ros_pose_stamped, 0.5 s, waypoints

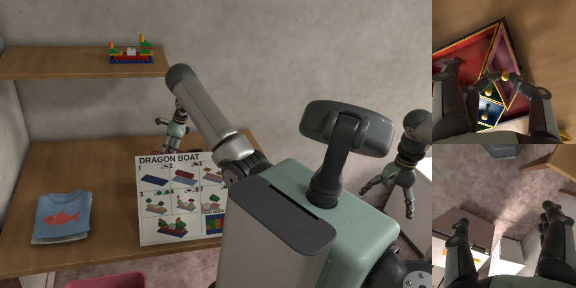R 484 -26 217, 0 0 -100, 0 100 0, 126, tips 0 -75 145, 23 74 147, 0 74 147, -23 74 147. L 203 779 74, -18 14 -97, 74 67 -4, 10, tips 0 17 144, 23 -78 145, 0 -11 146, -23 -83 143. Base. Camera -514 -231 929, 59 60 -55, 75 -66 8
right_pose: {position: {x: 0.4845, y: -0.0260, z: 0.2166}, orientation: {x: 0.000, y: -1.000, z: 0.001, w: 0.001}}
right_gripper: {position: 0.1261}
right_thumb: {thumb_x: 0.0000, thumb_y: -0.0753, thumb_z: 0.1451}
right_index: {index_x: 0.0230, index_y: 0.0737, index_z: 0.1467}
right_middle: {middle_x: 0.0000, middle_y: 0.0737, middle_z: 0.1467}
right_ring: {ring_x: -0.0230, ring_y: 0.0737, ring_z: 0.1467}
left_pose: {position: {x: 0.2027, y: 0.7790, z: 0.0738}, orientation: {x: -0.404, y: -0.907, z: -0.029, w: 0.114}}
left_gripper: {position: 0.0101}
left_thumb: {thumb_x: 0.0000, thumb_y: 0.0166, thumb_z: 0.1443}
left_index: {index_x: 0.0230, index_y: -0.0779, index_z: 0.1450}
left_middle: {middle_x: 0.0000, middle_y: -0.0112, middle_z: 0.1464}
left_ring: {ring_x: -0.0230, ring_y: -0.0825, ring_z: 0.1434}
base: {forward: 0.0000, left: 0.0000, turn_left: 0.000}

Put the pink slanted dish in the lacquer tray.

right_pose: {position: {x: 0.4844, y: -0.0261, z: 0.2166}, orientation: {x: 0.000, y: -1.000, z: 0.001, w: 0.001}}
right_ring: {ring_x: -0.0230, ring_y: 0.0736, ring_z: 0.1467}
left_pose: {position: {x: 0.2013, y: 0.7778, z: 0.0541}, orientation: {x: -0.404, y: -0.907, z: -0.029, w: 0.114}}
left_gripper: {position: 0.0000}
left_thumb: {thumb_x: 0.0000, thumb_y: 0.0071, thumb_z: 0.1406}
left_index: {index_x: 0.0230, index_y: -0.0778, index_z: 0.1451}
left_middle: {middle_x: 0.0000, middle_y: 0.0033, middle_z: 0.1399}
left_ring: {ring_x: -0.0230, ring_y: -0.0830, ring_z: 0.1432}
base: {forward: -0.0003, left: 0.0001, turn_left: 0.000}
